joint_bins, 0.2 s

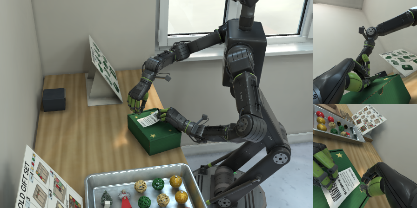R joints 66 -11 -75 68 52 -58 13, 468 247 923, 3 6 -100, 46 88 7, 6, tips 14 36 125, 21 57 125, 4 58 125, -13 58 122, -28 60 110. L joints -25 65 -32 118 72 51 -21, 371 250 906, 82 -38 -42, -47 -2 -88, 0, tips 16 -39 125, 23 -50 124, 5 -49 122, -10 -43 56, -22 -42 51. Torso joints 442. Base. Camera 188 1630 1791, 12 -85 -51, -99 -16 2

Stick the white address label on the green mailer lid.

129 128 126 128 129 129 129 16 128 128 128 128 128 128 128 128 128 128 128 128 128 128 128 128 128 128 128 128 128 128 1 128 128 128 128 128 128 128 128 128 128 128 128 128 128 128 128 128 128 128
